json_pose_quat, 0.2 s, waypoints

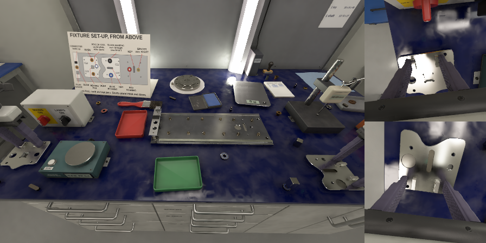R 378 -542 25, 0 0 -100, 100 -1 0, 78. L 484 573 25, 0 0 -100, 4 -100 0, 58. Base. Head 0 46. Camera 150 0 485, 70 0 -72, 0 -100 0
{"right": {"position": [0.378, -0.542, 0.025], "rotation": [0.000, -0.711, -0.703, -0.001], "gripper": 0.078}, "left": {"position": [0.484, 0.573, 0.025], "rotation": [0.001, -1.000, -0.018, 0.000], "gripper": 0.058}, "base": [0.000, 0.000, 0.000], "head": [-0.002, 0.797]}

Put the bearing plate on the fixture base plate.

{"right": {"position": [0.378, -0.542, 0.024], "rotation": [0.001, -0.711, -0.703, 0.000], "gripper": 0.038}, "left": {"position": [0.485, 0.573, 0.024], "rotation": [0.000, -1.000, -0.017, -0.001], "gripper": 0.048}}
